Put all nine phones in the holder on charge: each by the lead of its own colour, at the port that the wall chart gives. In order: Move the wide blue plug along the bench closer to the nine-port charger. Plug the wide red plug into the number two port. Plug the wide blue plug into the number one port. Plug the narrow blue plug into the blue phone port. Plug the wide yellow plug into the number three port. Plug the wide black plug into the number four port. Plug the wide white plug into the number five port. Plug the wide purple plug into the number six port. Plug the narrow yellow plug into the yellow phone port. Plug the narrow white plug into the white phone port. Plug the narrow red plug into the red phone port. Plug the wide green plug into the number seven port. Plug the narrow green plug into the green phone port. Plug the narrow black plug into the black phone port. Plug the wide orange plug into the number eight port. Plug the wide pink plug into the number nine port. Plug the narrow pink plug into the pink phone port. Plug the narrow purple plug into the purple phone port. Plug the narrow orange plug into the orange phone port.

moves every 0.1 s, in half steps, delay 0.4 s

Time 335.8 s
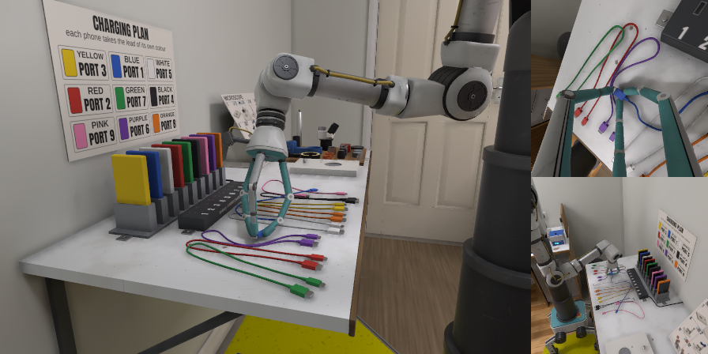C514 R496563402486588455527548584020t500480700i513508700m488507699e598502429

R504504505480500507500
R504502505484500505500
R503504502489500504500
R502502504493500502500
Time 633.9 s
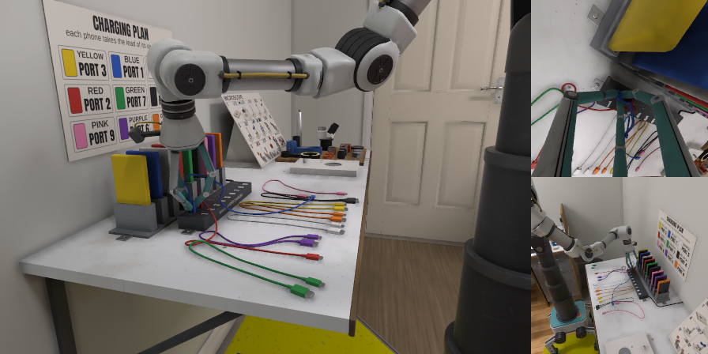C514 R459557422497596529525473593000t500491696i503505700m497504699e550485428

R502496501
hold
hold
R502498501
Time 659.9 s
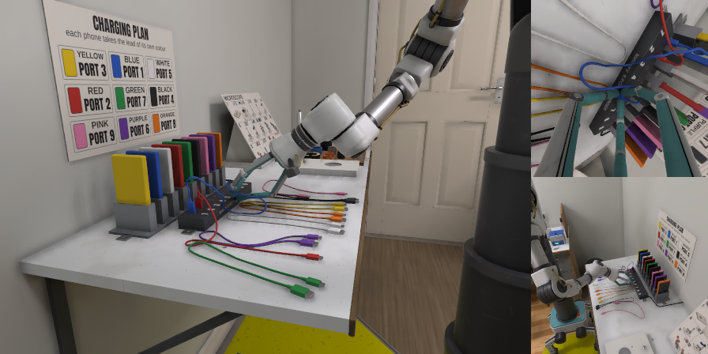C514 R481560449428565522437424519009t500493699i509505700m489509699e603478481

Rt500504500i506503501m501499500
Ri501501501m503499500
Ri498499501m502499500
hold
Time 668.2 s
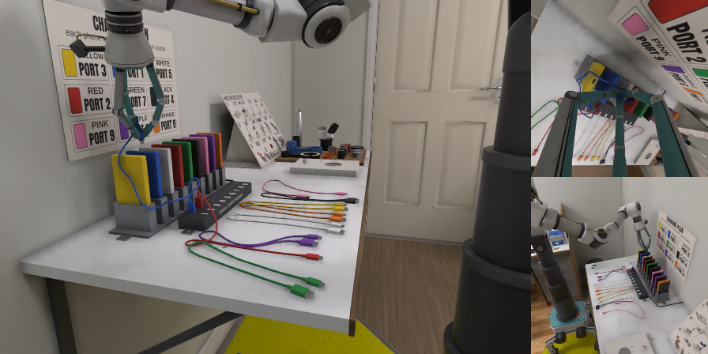C514 R434519427489592536524467591000t500490697i503503700m497503699e528463435

R505498504
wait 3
R504506498503502500500
R505512496507502498500
R504516495511502498500
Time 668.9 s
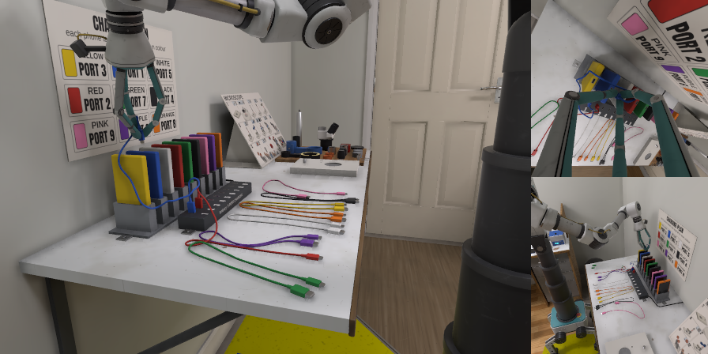C514 R434518427488592536524467591000t500490697i503503700m497503699e529463435

R502516494511502498500
R502512497508502499500
hold
hold
hold
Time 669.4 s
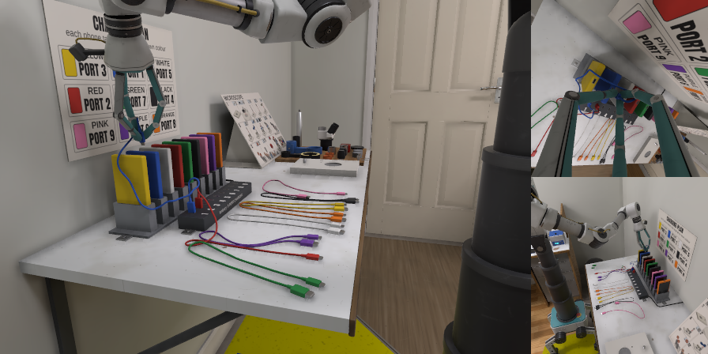C514 R435520426490591540524463590000t500490697i503503700m497503699e528463432

R503504502
R503508502
R503510502
R504510501
R504508501
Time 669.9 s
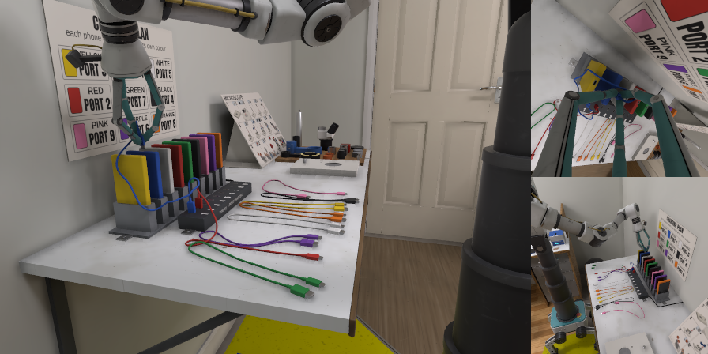C514 R434521426491590543525460588000t500490697i503503700m497503699e527462431

hold
hold
R503508502
R503512502
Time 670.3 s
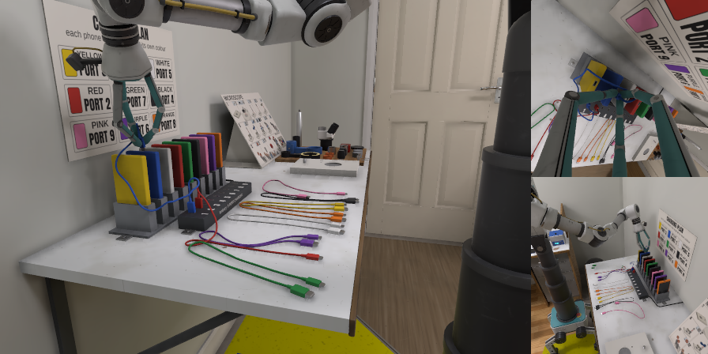C514 R434522426491590543525460588000t500490697i503504700m497503699e527463430

hold
hold
hold
R505512504
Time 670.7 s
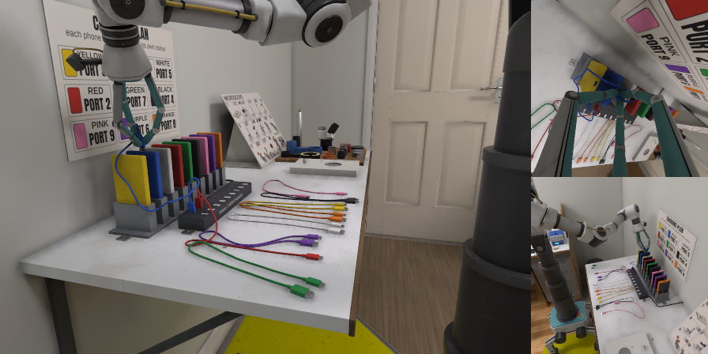C514 R434523426490590543525460588000t500490697i503504700m497503699e527463430

R505514504
R505516504
hold
R506516502t500535483
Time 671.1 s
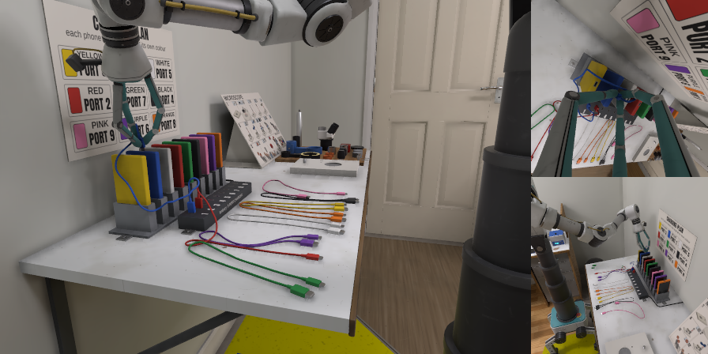C514 R434523426490590543525460588000t500491697i503504700m497504699e527463430

hold
hold
R505510504
R505504504e493492500
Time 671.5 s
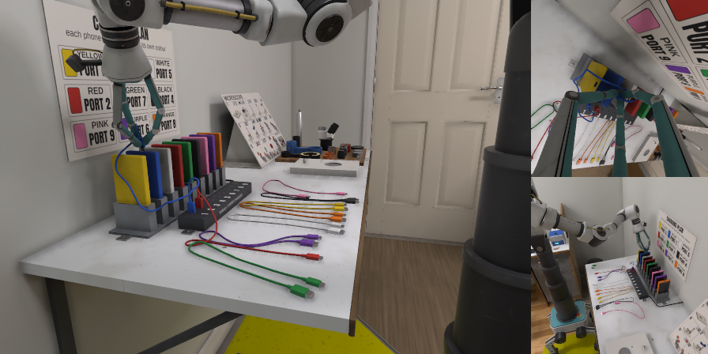C514 R434523426490590543525460588000t500492696i503504700m497504699e527463430

R506500502e493490500
R506496502
R504498501
R504500498
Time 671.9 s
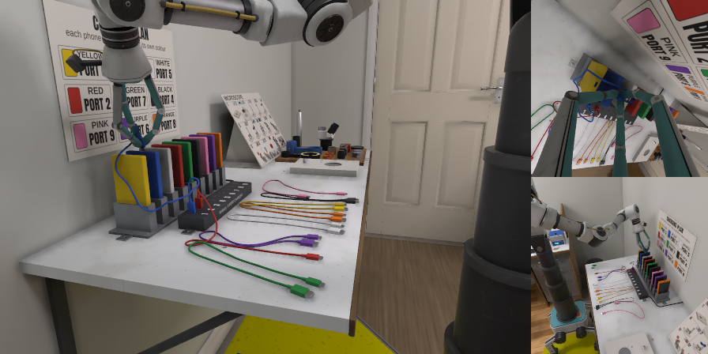C514 R434523426490590543525460588000t500492696i503504700m497504699e527463430

R504504498
R504506498
hold
hold
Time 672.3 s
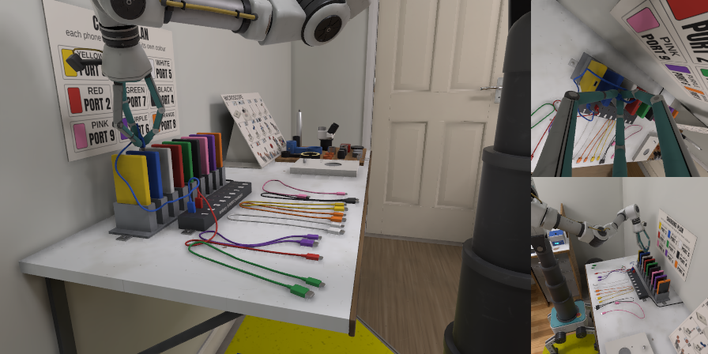C514 R434523426491590543525460588000t500491696i503504700m497504700e527462431

hold
R503506502
R503508502
R505510504
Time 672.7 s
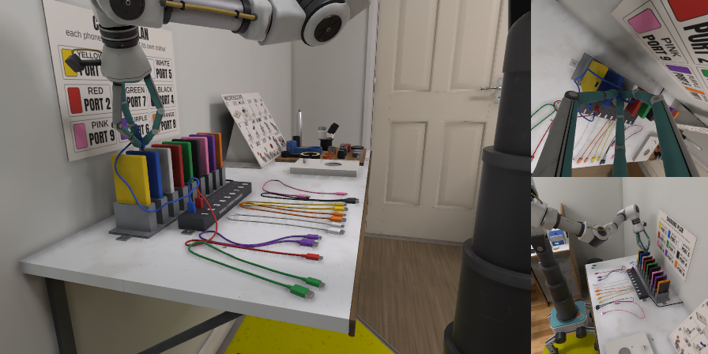C514 R434523426491590543525460588000t500491696i503504700m497504700e527462430

R505512504
hold
hold
hold
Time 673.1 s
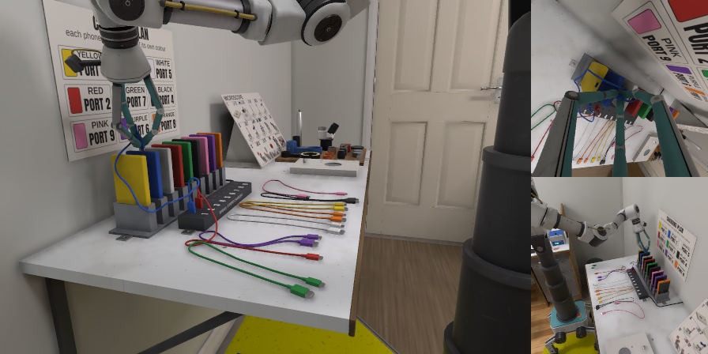C514 R434523426490590543525460588000t500491696i503504700m497504699e527462430

R506514502
R507516500
hold
R509518502
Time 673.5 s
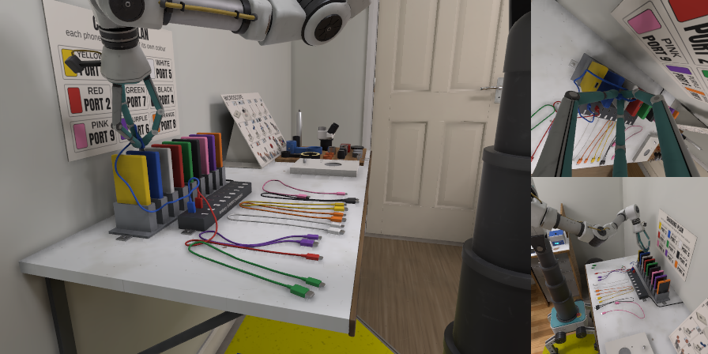C514 R434523426490590543525460588000t500492696i503504700m497504699e527462430

R508516503i451469464
hold
hold
hold
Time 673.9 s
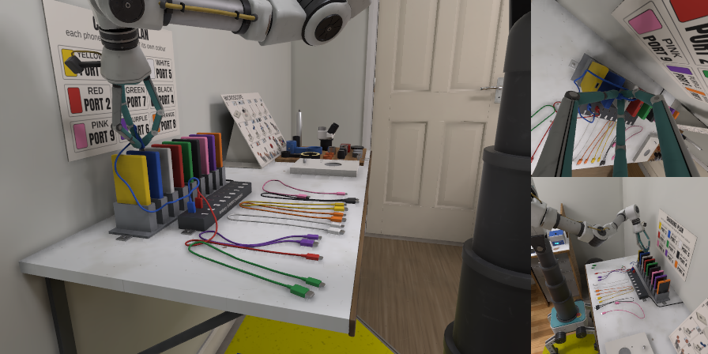C514 R434524425490590543525460588000t500493696i504505700m498505699e527462430

hold
R510514503
R510516503
hold
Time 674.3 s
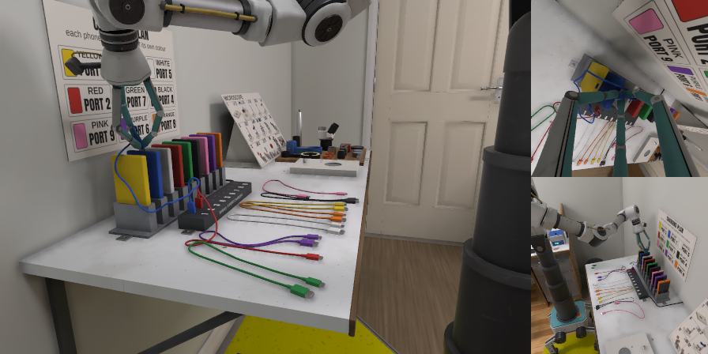C514 R434524426490590543525460588000t500493695i504505700m498505700e527462430

R510516503
hold
hold
R509514502
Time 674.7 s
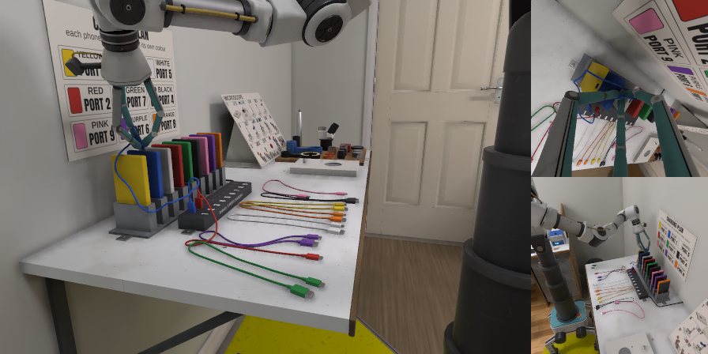C514 R434524426490590543525460588000t500493695i504505701m498505700e527463430

R506512502
R506508502
R503506502
R503504502
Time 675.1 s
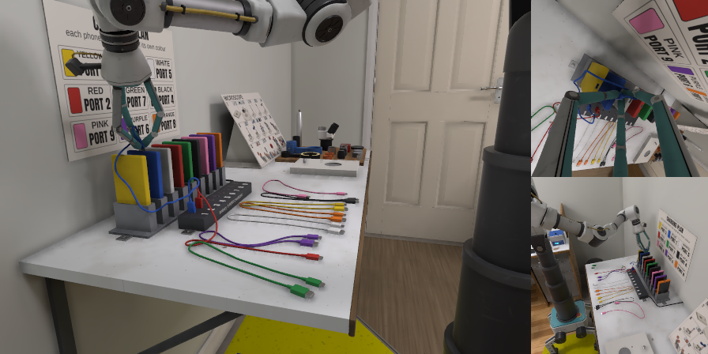C514 R434524426490590543525460588000t500493695i504505701m498505699e527463430

R502502501
R503502502
hold
hold
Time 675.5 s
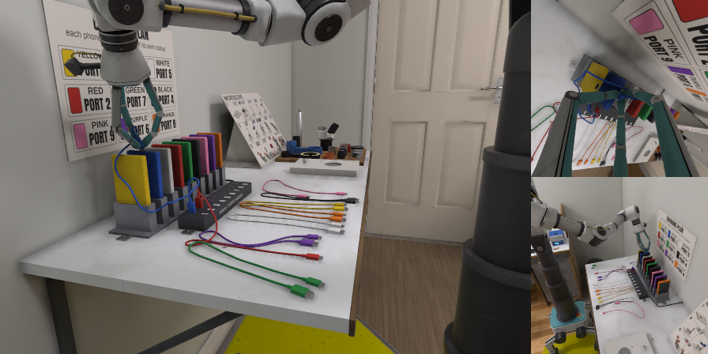C514 R434524426491590543525460588000t500493695i504505701m498505700e527462430

hold
hold
hold
hold
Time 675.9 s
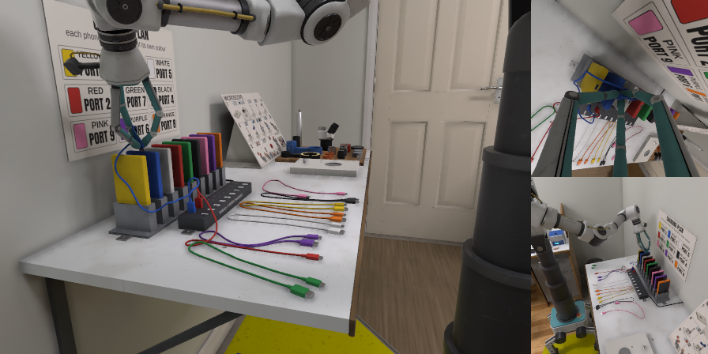C514 R433524426491590543525460588000t500493695i504505701m498505700e527462429

Ri451469463
hold
hold
hold
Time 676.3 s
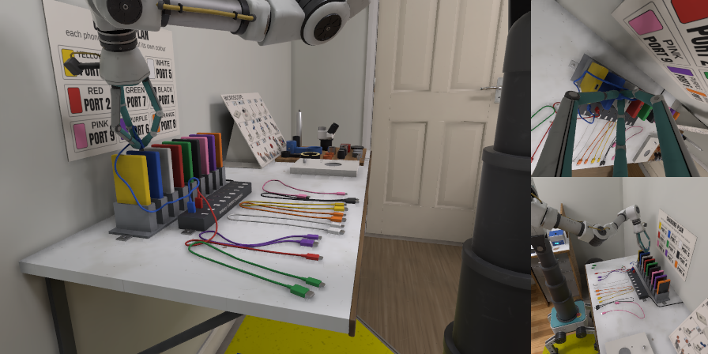C514 R433524426491590543525460588000t500493695i504505701m498505700e527462430

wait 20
R504502501500500503500
R504504501501500508500
R504506501504500515500
R507508500506500525500
R510508500510500530500
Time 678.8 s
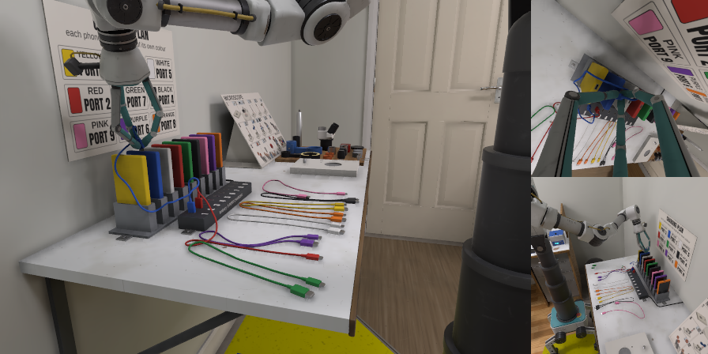C514 R433524426491590543525460588000t500493695i504505701m498505700e527462430

R510508500508500526500
R507506500t500532485
hold
hold
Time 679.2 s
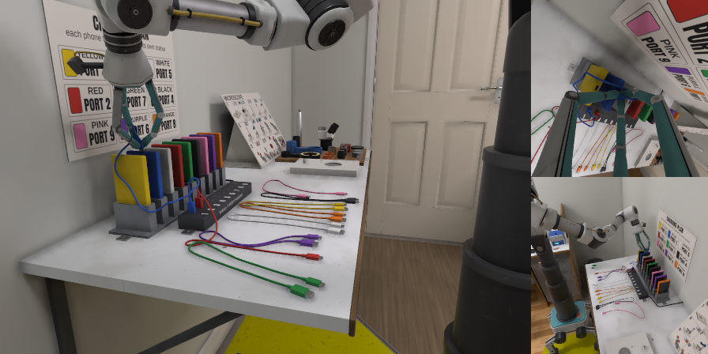C514 R433524426480587546530461587000t500494695i504505701m498506700e531467433

hold
hold
hold
hold
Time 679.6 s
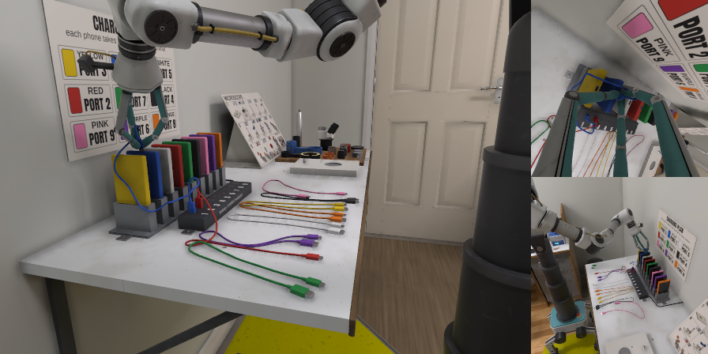C514 R433524425474584548532461586000t500494695i504505701m498506700e534470434

hold
hold
hold
hold
hold
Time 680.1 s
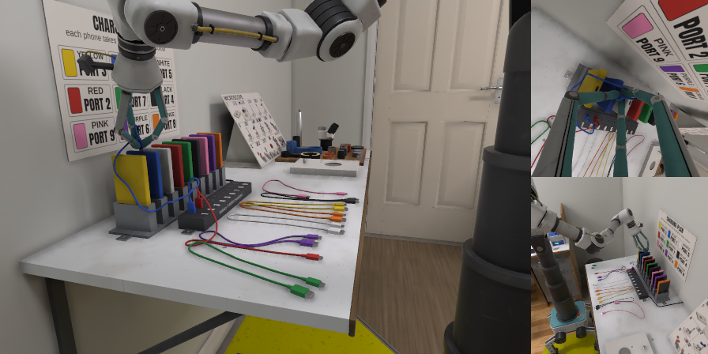C514 R433524425474584548532461586000t500494695i504505701m498506699e534469434

hold
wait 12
Rt500528487i466479472m525469475
hold
Rt500482510i527513518m477502513
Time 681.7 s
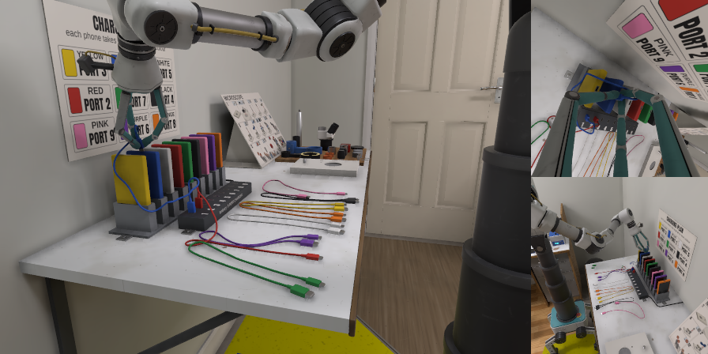C514 R434525425475584548532461586009t500498693i490497695m518508692e534470434

Rt500484511
Rt500488508
Rt500502501
Rt500504500
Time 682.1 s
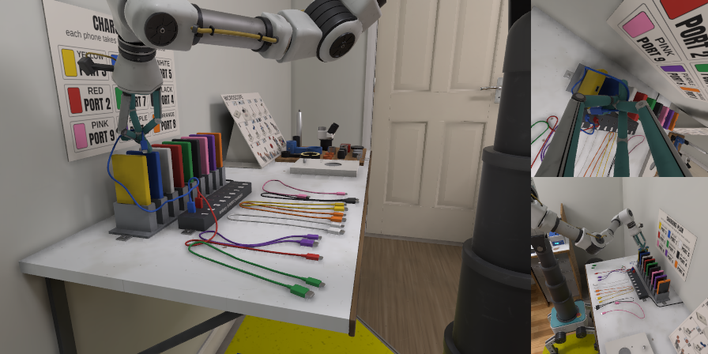C514 R433525426474584548532461586036t500507691i467481678m527492685e534470434

Rt500505500
Rt500505500
Rt500508496i505501502m505490496
Rt500520490i491493494m519481487
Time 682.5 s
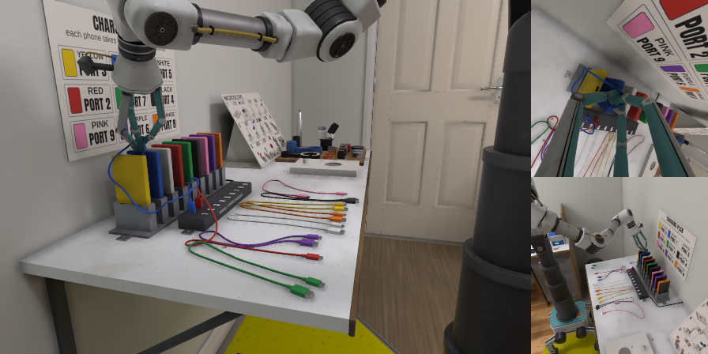C514 R433525425474584548532461586005t500496700i485493693m506504699e534470434

Rt500526487i484488488m526477481
R504500501501500506500t500529485i481487485m527476478
R506500502504500511500t500531483i479486483m527476477
Rt500532482i479486483m528476476
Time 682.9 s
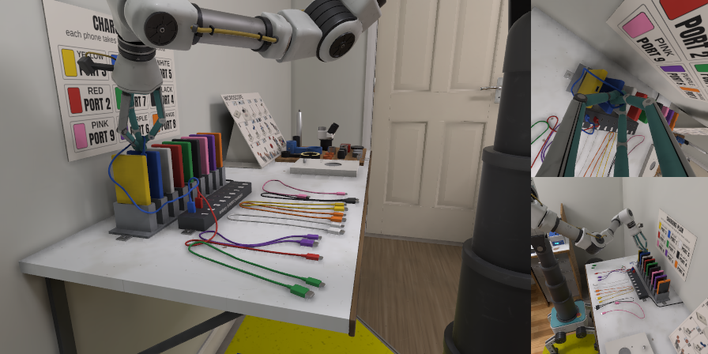C514 R433525426474584548532461586008t500499699i483492692m512502696e534470434

R504500501502500507500t500532481i480487484m528476476
Rt500526485i489492492m518480483
Ri494495496m510484489
hold
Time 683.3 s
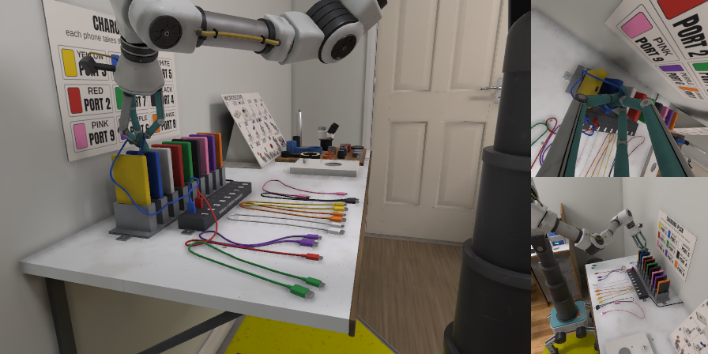C514 R434525426471582549534461586034t500509694i469484681m526494687e535471435

hold
R503488502m510483489
R503476502
R504464501
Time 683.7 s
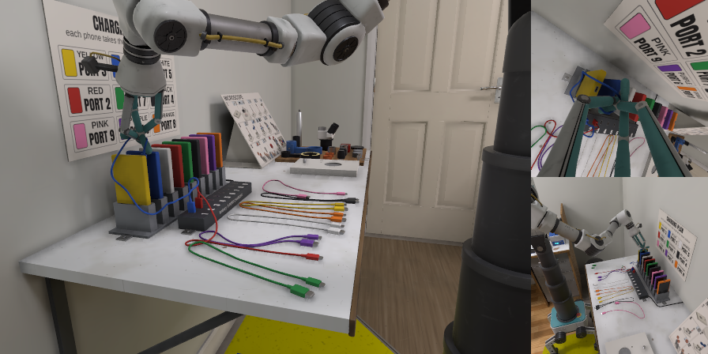C514 R433525426470582549534461585043t500512692i466482679m533492683e536471436

R506464499
R513466492
R522470487
R534478475
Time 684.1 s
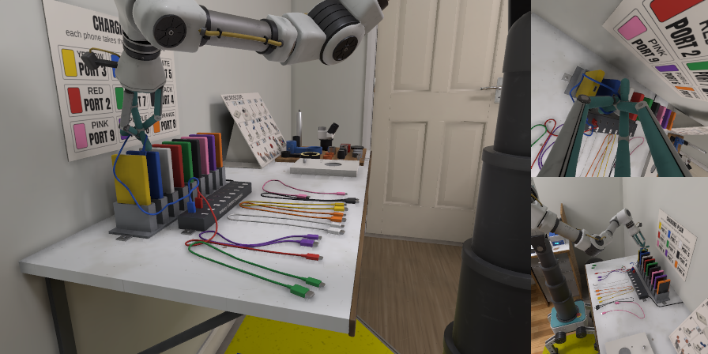C514 R434521426470582549534461586043t500512692i466482679m532492683e535471436

R543488470
R548494463e508512489
R550498463e508512489
R550496463
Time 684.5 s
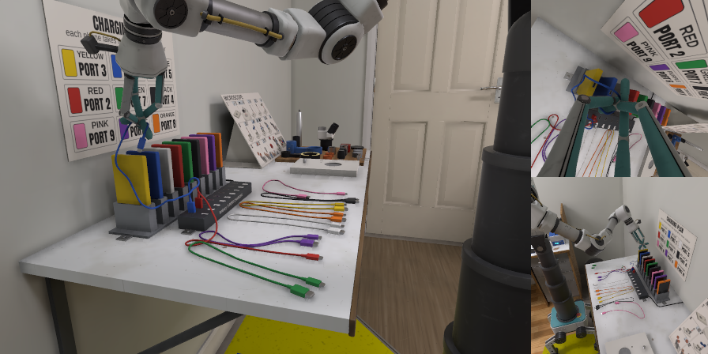C514 R436516423470582549534461586043t500512692i466482679m532492683e536471436

R548498466
R535498474
hold
hold
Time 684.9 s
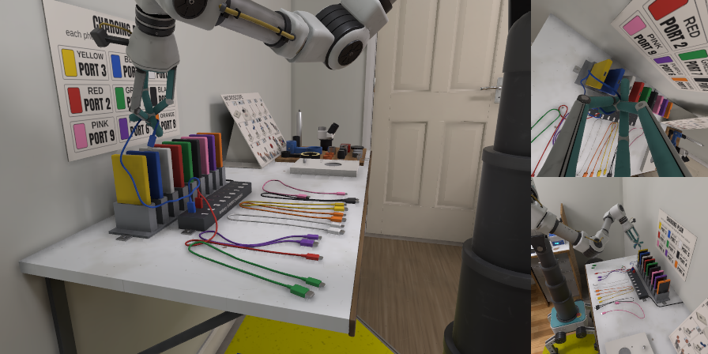C514 R444515417470582549534461586043t500512692i465482679m532492683e539474436

hold
hold
hold
R508502499
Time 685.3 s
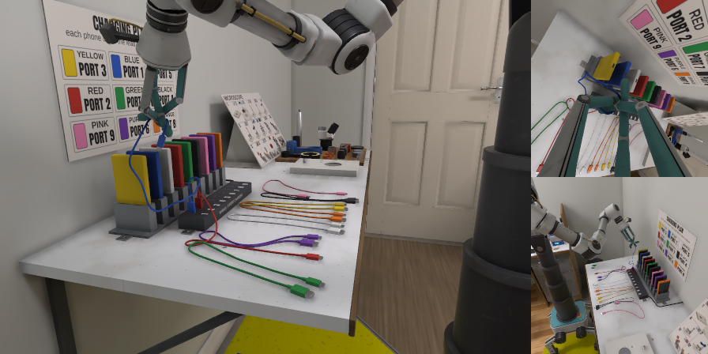C514 R448515413470582549534461585043t500512692i465482679m532492683e540476434

R539514482497500500500
R575528463493500502500e538534496
R601538448490500503500
R611540445490500503500e576562472
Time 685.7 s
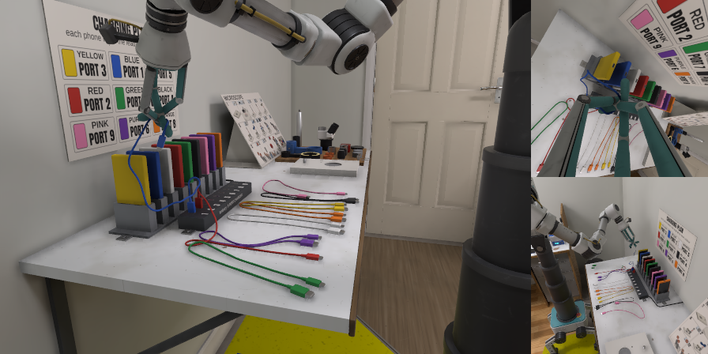C514 R449515413470582549534461585043t500512692i465482679m532492683e540476434

R612540444490500503500e595574443
R612540441490500503500e611578421
R612540441490500503500e621570411
R610540443490502503500e628558406
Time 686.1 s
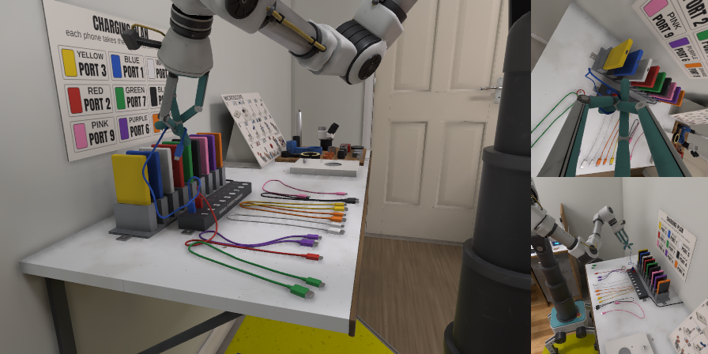C514 R465521404469584545535466588043t500512692i465482679m532492683e550484433

R608544446490502503500t500522487e635546403
R607548447493502502500e638534406
R599556454493500502500e635522416
R588562463e615512443
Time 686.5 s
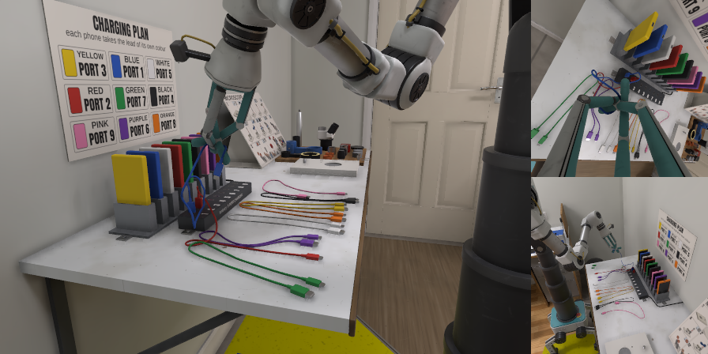C514 R481527395467586540535472589044t500512692i465482679m532492683e571497420

R571568475e582506481
R558570483499500502500e553504512
R547574490e532504531
R543576492e523504532
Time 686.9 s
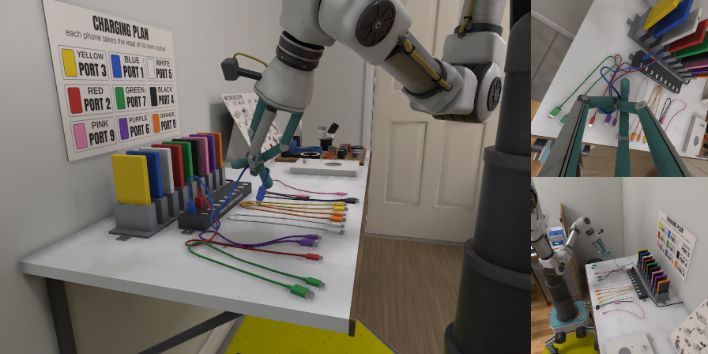C514 R499537385466587535536477591044t500512692i465482679m532492683e595502406

R538580496e515502534
R534578498e510502530
R517564500e502500521
R504544505
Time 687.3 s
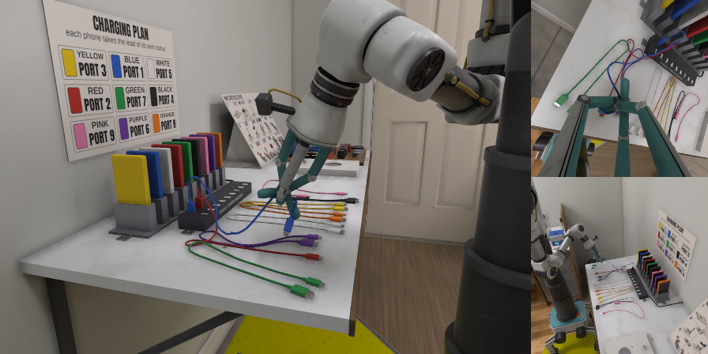C514 R506548383466587535536477590044t500512692i465482679m532492683e604503410

R491530506
R485522506e494500485
R489514504
hold
